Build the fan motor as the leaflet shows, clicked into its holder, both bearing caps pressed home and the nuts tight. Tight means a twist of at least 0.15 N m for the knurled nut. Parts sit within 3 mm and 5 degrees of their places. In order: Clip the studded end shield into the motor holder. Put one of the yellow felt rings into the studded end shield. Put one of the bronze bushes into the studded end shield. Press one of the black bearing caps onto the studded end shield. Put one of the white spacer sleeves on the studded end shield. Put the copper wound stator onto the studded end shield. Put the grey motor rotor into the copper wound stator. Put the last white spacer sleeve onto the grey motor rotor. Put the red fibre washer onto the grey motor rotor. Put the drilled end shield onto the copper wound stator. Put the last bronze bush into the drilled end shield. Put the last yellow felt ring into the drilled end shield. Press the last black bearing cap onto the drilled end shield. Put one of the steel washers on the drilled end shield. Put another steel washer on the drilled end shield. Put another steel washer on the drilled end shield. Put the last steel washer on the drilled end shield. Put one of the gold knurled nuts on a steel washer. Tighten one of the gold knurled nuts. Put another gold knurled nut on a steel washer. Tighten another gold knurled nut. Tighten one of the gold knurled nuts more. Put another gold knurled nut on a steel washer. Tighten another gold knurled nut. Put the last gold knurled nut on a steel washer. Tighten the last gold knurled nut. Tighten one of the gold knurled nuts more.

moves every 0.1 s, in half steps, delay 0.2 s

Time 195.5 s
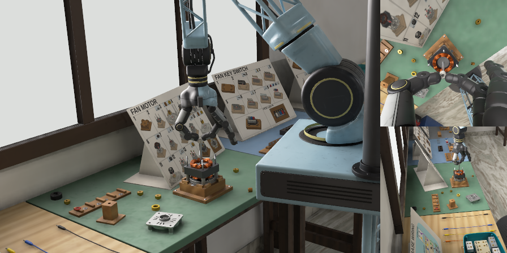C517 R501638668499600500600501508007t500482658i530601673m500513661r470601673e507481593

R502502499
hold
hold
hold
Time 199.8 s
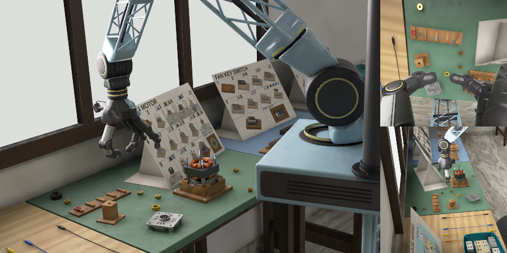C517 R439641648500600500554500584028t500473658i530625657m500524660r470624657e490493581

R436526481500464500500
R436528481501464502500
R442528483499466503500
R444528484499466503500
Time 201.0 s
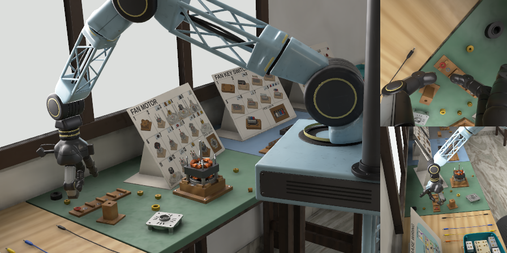C517 R406668639501600500503500600028t500473658i530625657m500524660r470624657e471520586

hold
hold
hold
R502504499
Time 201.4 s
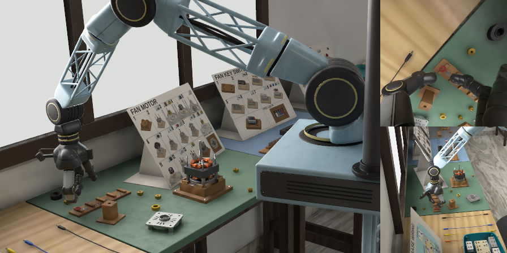C517 R405669639500600500503500600028t500473658i530625657m500524660r470624657e471521586

R502510499500502500500
R500518500500504500500
R500524500
R500526500501504502500
R500524500501506502500
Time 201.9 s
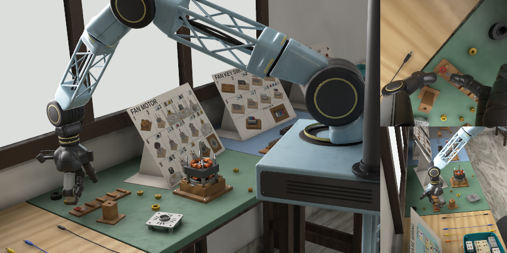C517 R405673638500600500504500600028t500473658i530625657m500524660r470624657e470523586

R502520499
R502516499500502500500
hold
hold
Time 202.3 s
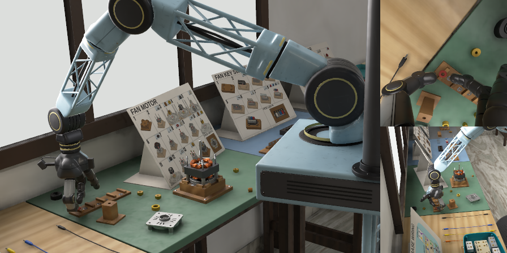C517 R405677638500600500507500600028t500473658i530625657m500524660r470624657e469526587

hold
R500500500
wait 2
R500500500
hold
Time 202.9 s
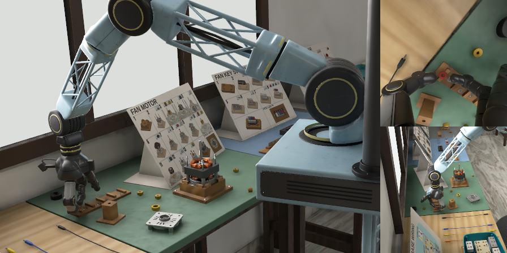C517 R405677638500600500508500600028t500473658i530625657m500524660r470624657e469526587

hold
Rt500504500m500497500
Rt500505500m500495500
Rt500505500
Rt500504500m500495500
Rm500495500
Rt500503500m500495500
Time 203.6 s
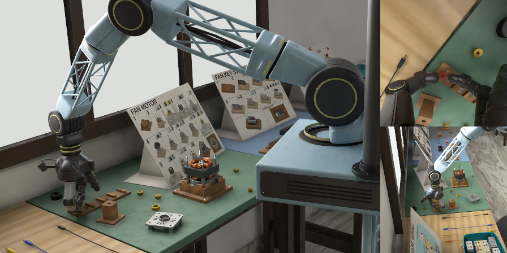C517 R405677638500600500508500600018t500478658i530625657m500519660r470624657e469526587

Rt500503500m500495500
Rt500504500m500495500
Rt500501499i500499501m500497499
Rt500502497i500495504m500495496r500496504
Ri500492507r500492506
Rt500504498i500492506m500493497r500491507
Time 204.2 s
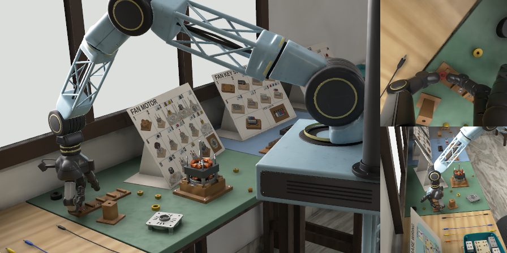C517 R405677638500600500508500600012t500480659i530624657m500515661r470624657e469526587

Ri500492506m500494498r500493505
Ri500493505r500498501
Ri500492505m500494497r500501499
Ri500492505
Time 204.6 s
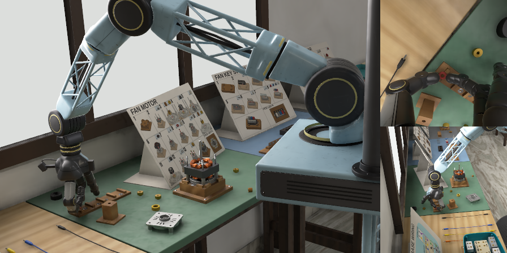C517 R405677638500600500508500600012t500479658i530614666m500515661r470609670e469526587

hold
Ri500494503
hold
Ri500495502
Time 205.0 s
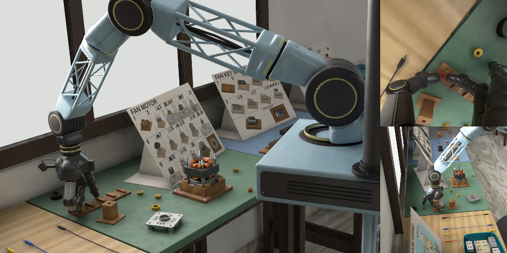C517 R405677638500600500508500600012t500480658i530603672m500515661r470606671e469526587

hold
R500498500
R500494500
R500490500
R500486500
R500484500
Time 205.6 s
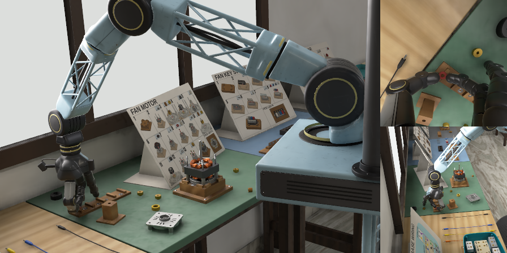C517 R405677638500600500508500600012t500480658i530600674m500515661r470606671e469525587

R500482500
R500482500
R500482500
R500482500
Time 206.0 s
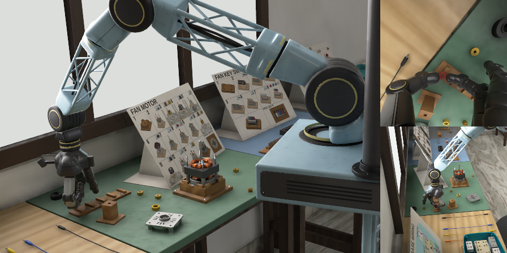C517 R405673638500600500508500600012t500480658i530600674m500515661r470606671e470523586

R500482500
R500488500
hold
hold
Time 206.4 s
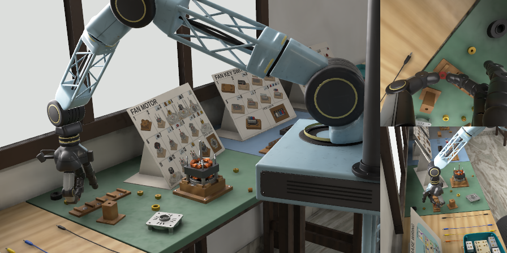C517 R405669638500600500508500600012t500480658i530600674m500515661r470606671e471521585

hold
R505482502500502500500
R511460504500504500500
R518436505500504500500e522456486
R527422507500506500500e529446482
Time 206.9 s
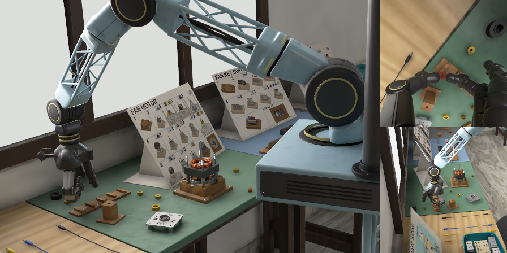C517 R406667639500600500508500600012t500480658i530600674m500515661r470606671e473518585

R540422510499508498500
R556432516499512498500
R567446522499516498500
R574454523499520498500
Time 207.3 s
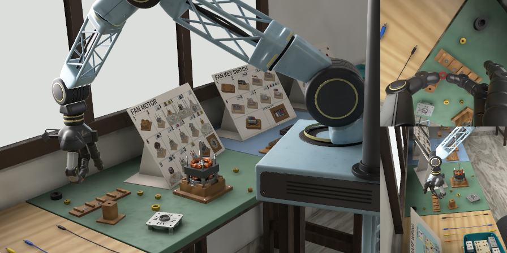C517 R413651640500600500514500599012t500480658i530600674m500515661r470606671e480505582

R580462525499520498500
R581466525500520500500
R581468525500520500500
R581466525499518498500
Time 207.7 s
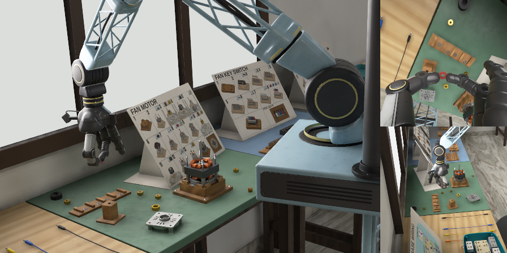C517 R429642645499600500528500596012t500480658i530600674m500515661r470606671e489494582

R580466525499518498500
R580466525499520498500
R581468525499520498500
R581472525499518498500
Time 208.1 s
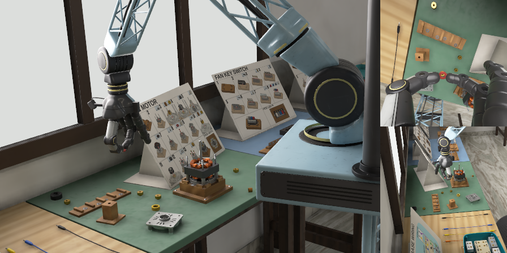C517 R447634651499600500541501591012t500480658i530600674m500515661r470606671e499485583

R583478528499518498500
R586482529499516498500m500493496
R586488529501514497500
R586492529501510497500
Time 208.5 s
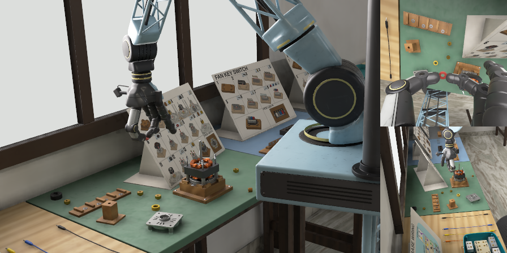C517 R464629656499600500554501584012t500480658i530600674m500515661r470606671e508478585

R584498530499508498500
R587504531500508500500
R585508532500510500500
R581506529500510500500
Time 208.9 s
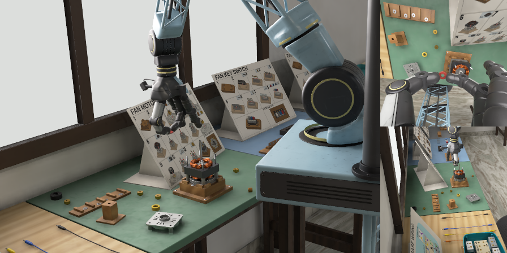C517 R483628663500600500560501580012t500479658i530600674m500515660r470606671e515475589

R566506525499506498500
R548504520501504497500
R526502510
hold
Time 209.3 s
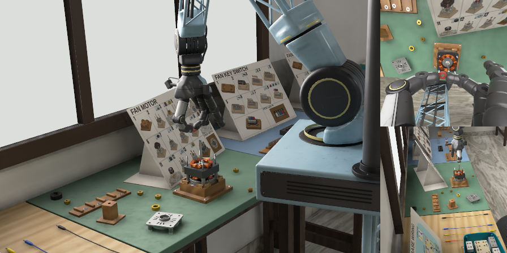C517 R499629668499600500565501576012t500479658i530600674m500515660r470606671e519474594

R500500500500500500500
hold
hold
hold
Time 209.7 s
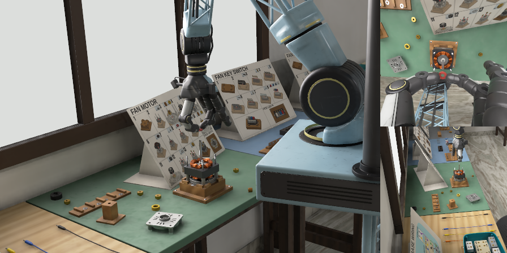C517 R501629669500600500565500576012t500479658i530600674m500515660r470606671e520474594

R500504500
R502510499
R502518499
R500522500
R500520500
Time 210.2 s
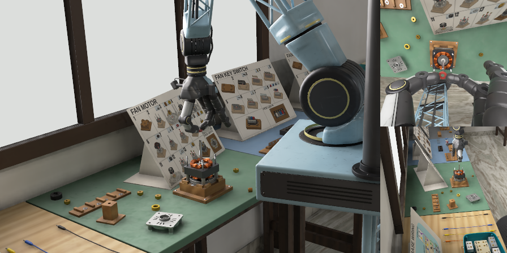C517 R501631669500600500565500576012t500479658i530600674m500515660r470606671e519475595

R499518498
R499514498
R500510500
R501508502
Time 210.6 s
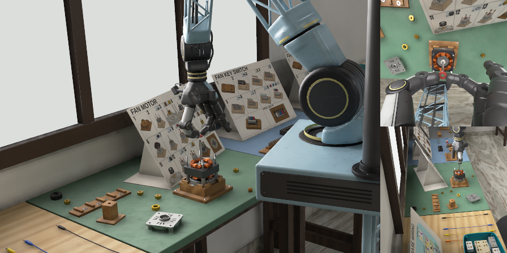C517 R501635669500600500565500576012t500479658i530600674m500515660r470606671e517476598

R500506500
R500506500
R500506500
R500506500
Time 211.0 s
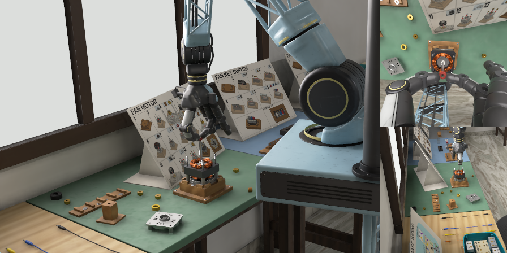C517 R501637669500600500565500576012t500479658i530600674m500515660r470606671e516477599

R500506500
R500506500
R500504500
R500502500
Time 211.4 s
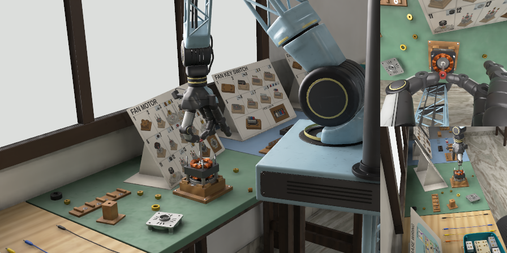C517 R501638669500600500565500576012t500479658i530600674m500515660r470606671e516478600

hold
hold
R500508500
R500516500
R500524500
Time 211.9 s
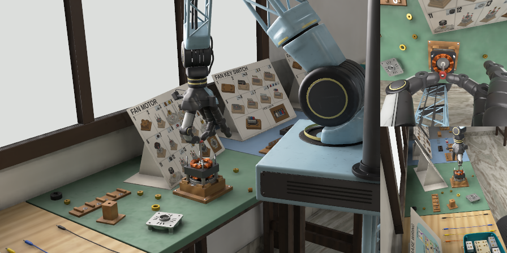C517 R501639669500600500565500576012t500479658i530600673m500515660r470606671e515478600

R502530499
R502534499
R500534500
R500532500
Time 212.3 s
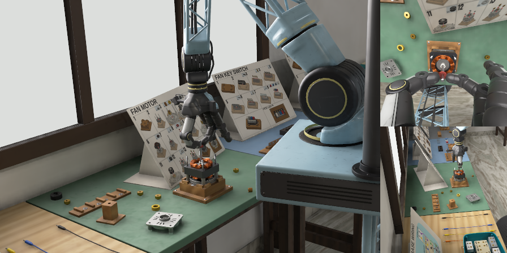C517 R501645669500600500565500576012t500479658i530600673m500515660r470606671e513482604

R499530498
R500526500
R500518500
R500508500
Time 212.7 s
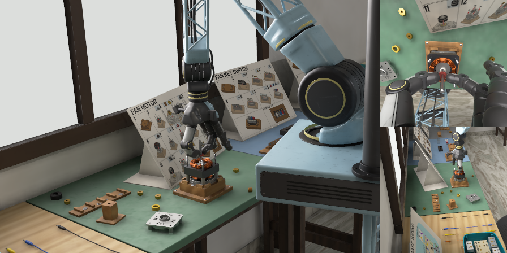C517 R501652669500600500565500576012t500479658i530600674m500515660r470606671e511485608

hold
R500500500
hold
Rt500503499m500495497r500504497
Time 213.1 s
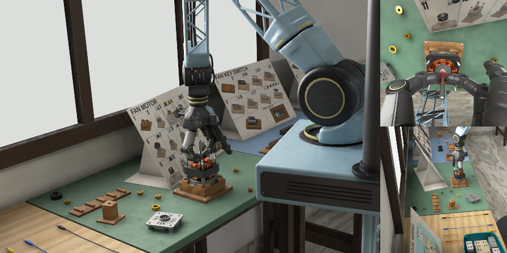C517 R501653669500600500565500576012t500479658i530600674m500515660r470606671e511486609

Rt500501499m500498499r500501499
Rt500499500m500501500r500501500
hold
Rt500499500m500502500
Rt500497500i500508496m500505500r500507495
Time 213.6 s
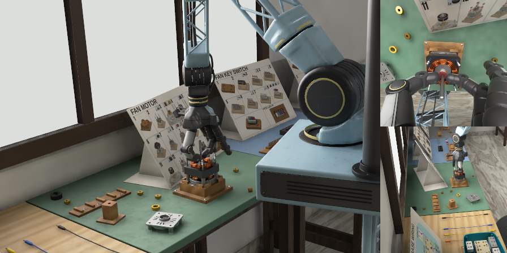C517 R501653669500600500565500576013t500479658i530600673m500515660r470605673e511486609

Rt500494500i500516490m500508500r500512491
Ri500519488m500508500r500512491
Ri500515490r500511491
Ri500509493r500508493
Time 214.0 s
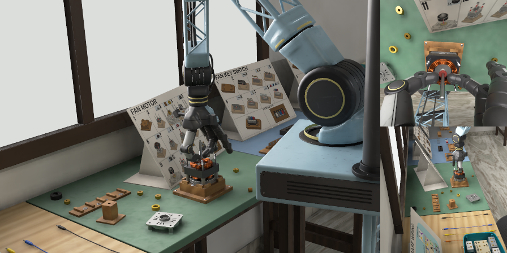C517 R501653669500600500565500576023t500475659i530611667m500521660r470614666e511486609

Ri500504496
Ri500502498r500503497
Ri500503497
Rt500501500i500503497
